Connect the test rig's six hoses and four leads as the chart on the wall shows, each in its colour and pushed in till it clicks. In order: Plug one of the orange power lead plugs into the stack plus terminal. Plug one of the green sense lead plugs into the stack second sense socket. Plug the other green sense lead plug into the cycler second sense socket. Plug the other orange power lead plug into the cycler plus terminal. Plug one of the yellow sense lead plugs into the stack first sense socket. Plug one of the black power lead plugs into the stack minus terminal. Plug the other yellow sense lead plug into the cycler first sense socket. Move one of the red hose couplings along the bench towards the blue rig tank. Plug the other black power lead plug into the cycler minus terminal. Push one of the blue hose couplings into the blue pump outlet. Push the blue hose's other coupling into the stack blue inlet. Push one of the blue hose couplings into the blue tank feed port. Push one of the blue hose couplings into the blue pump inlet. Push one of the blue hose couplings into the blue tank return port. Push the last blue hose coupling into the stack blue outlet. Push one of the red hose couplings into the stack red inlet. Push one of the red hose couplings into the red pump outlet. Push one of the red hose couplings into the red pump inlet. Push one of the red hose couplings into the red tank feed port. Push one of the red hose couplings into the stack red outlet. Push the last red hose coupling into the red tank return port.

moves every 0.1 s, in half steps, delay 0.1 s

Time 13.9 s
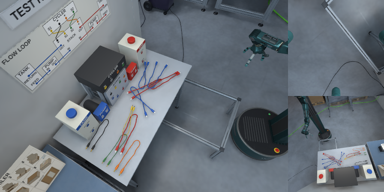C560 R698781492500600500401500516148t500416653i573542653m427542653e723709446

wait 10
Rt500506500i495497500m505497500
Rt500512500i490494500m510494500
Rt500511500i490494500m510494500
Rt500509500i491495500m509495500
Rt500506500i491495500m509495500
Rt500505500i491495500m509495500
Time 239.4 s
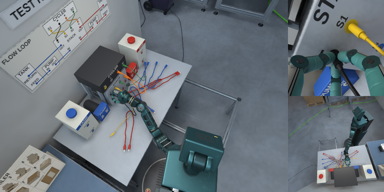C560 R426769408420540545535592481008t500489651i511506651m488507651e509794330

R483500504
R485498507
R486496510
R487496512
R487498512
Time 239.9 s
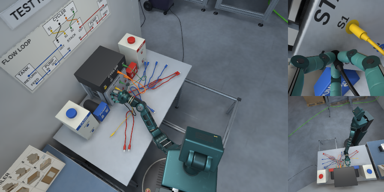C560 R426769408420540544535592480008t500490650i511506651m487507651e509794330

R489502513
R489504513
R488506510
R486508510
R485508507
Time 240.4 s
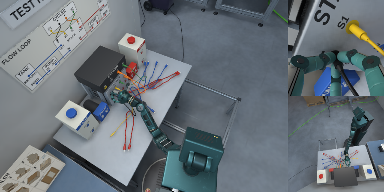C560 R426769408420539545534592481008t500490650i510506651m487507651e509794331

R485506507
R485504507
R486502510
hold
hold
R497502501
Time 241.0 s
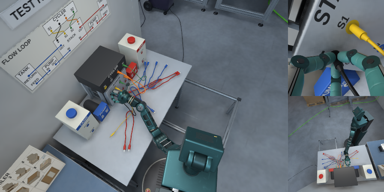C560 R426769408420539545535592481008t500490650i510506651m487507651e509794330

R508500496
R508500496
R508500496t500519488i474485480m526485481
hold
Rt500522486i471483477m529483478
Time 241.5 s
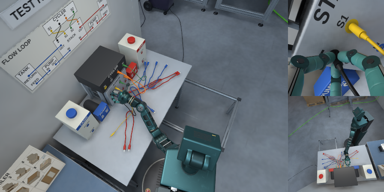C560 R426769408420539545534592481009t500489651i511506651m487507651e509795330

Rt500527481i466480469m535480470
R505500498t500528480i464479466m537479467
R503500499t500522485i470483476m530483477
R503500499t500508496i489494494m511493494
R503500499t500499500i501500500m499500500
Rt500498500i501501500
Rt500498500i501501500m499501500
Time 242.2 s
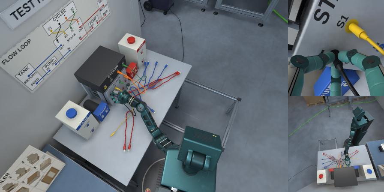C560 R426769408420539545534592481011t500488651i512507652m486508652e509795330

Rt500498499i501501499m499501499
Rt500494500i505503500m496503500
Rt500493501i506504500m494503500
Rm496502501
Rt500496501m499501500
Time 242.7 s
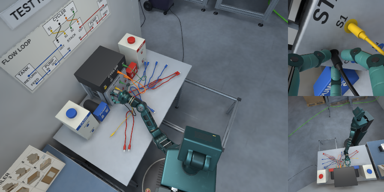C560 R426770408420539545535592481025t500481652i517510652m481511652e509795330

R503498499
R516488491
R532474482
R544464474
R548462473
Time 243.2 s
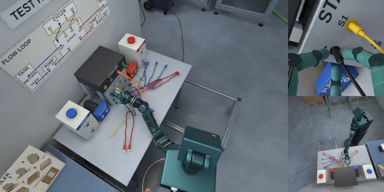C560 R431766406420539545534592481028t500478652i519511652m480511652e511796329

R543466476
R535474481
R519486490
hold
hold
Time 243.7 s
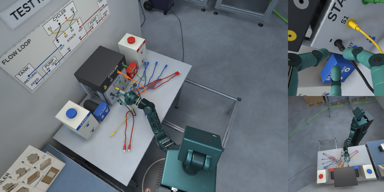C560 R439759401420539545534592481028t500478652i519511652m480511652e514798328

hold
R495492485500490489500t500501500i499499500m502499500
R492482469499480478500t500504499i495497498m505497498
R489480455499472468500t500501500i499499500m501499500
R485488448500464460500t500504499i495497498m505497498
R483500442501460456500t500499500i502501501m499501501
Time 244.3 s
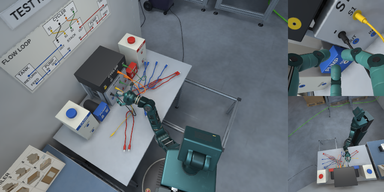C560 R438757395421550535549586486022t500480652i516509651m483510651e512793334

R482512440502460454500t500499501
R480522439502460454500
R478528439504458455500
R478538439506458455500
R478548439507458458500
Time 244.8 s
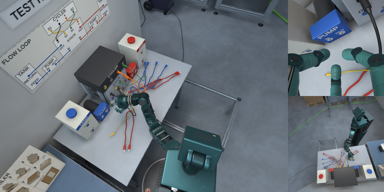C560 R433762379440579511580559512024t500479653i518510652m483510652e502781342

R479560441506460460500
R480566444508462462500
R484558456507470470500
R488544468506480479500
R496524483504490489500
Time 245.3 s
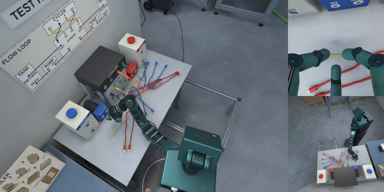C560 R429777364468595502585528544025t500479653i518510652m483510652e491777338

hold
R500500500
R500500500
hold
hold
R500500500e503496499
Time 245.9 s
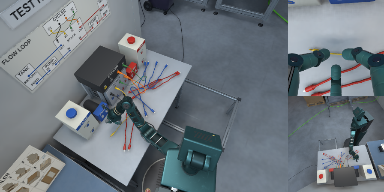C560 R428780362472596502585523548025t500479653i518510652m483510652e490778336

Re504494495
R500502500e507492494
Re507490492
Re510486491
Re510484489
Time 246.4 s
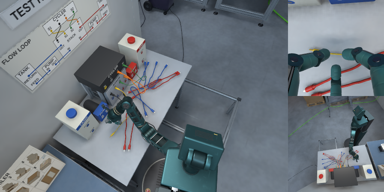C560 R428781362472596502585523548025t500479653i518510652m483510652e491776335

Re510482489
Re513480488
Re513478488
Re513478488
Re513478488
